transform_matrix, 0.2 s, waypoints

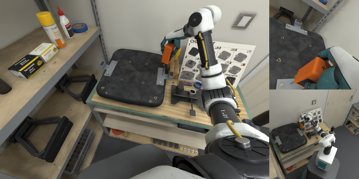R 523 -390 321, 3 2 -100, 87 49 3, 36, tips 15 19 124, 24 70 126, 6 70 125, -10 43 55, -22 42 51. Base. Head -20 50. Camera 73 -32 677, 59 -22 -78, -34 -94 0
matrix: -0.492 0.870 0.027 0.523 0.871 0.492 0.020 -0.390 0.004 0.033 -0.999 0.321; gripper: 0.036; thumb: 0.015 0.019 0.124; index: 0.024 0.070 0.126; middle: 0.006 0.070 0.125; ring: -0.010 0.043 0.055; little: -0.022 0.042 0.051
base: 0.000 0.000 0.000
head: -0.348 0.873

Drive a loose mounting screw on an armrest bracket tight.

matrix: -0.491 0.871 0.026 0.523 0.871 0.490 0.020 -0.390 0.004 0.033 -0.999 0.321; gripper: 0.021; thumb: 0.017 0.055 0.112; index: 0.022 0.053 0.121; middle: 0.005 0.054 0.119; ring: -0.011 0.042 0.056
base: 0.001 0.000 0.003
